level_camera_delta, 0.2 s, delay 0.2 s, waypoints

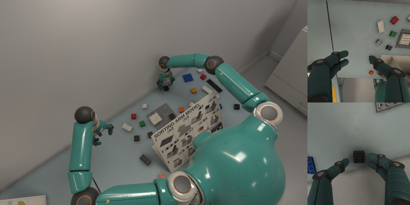R -15 1089 776, -1 100 0, -93 0 -36, 45, tips 0 -32 145, 12 31 146, -12 31 146. L -323 868 333, 0 100 0, 81 0 59, 49, tips 0 34 145, 12 -32 146, -12 -32 146. Base. Camera 1932, -8 86 51, 100 9 0

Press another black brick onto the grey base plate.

R499515499500500500499t500500500i500499500m500500500 L500500500500499500499t500500500i500500500m500500500 B499500500
